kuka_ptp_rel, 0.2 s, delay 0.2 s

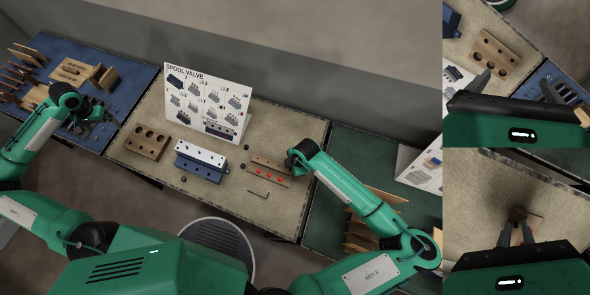R joints 80 54 -88 111 -98 86 -58, 541 -262 59, 0 0 -100, -91 -42 0, 24. L joints 95 89 -78 113 97 -105 -133, 432 518 231, 0 0 -100, -37 93 0, 110. Torso joints 595. Base. Camera 209 -113 942, 36 18 -92, 31 -95 -7

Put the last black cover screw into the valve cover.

R: PTP_REL {A1 -0.01, A2 0.02, A3 0.03, A4 -0.06, A5 0.12, A6 0.00, A7 -0.07}
R: GRIP(0.0)
